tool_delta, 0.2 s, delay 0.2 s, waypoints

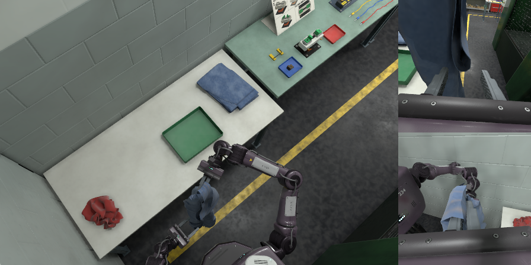R 24 1493 304, -45 37 -81, -88 0 48, 6. L -17 1757 174, 71 34 62, 66 0 -75, 58. Base. Camera 2206, 1 93 36, 100 -1 0

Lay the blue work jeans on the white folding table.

R501500499500500500499 L500501511 B500500500
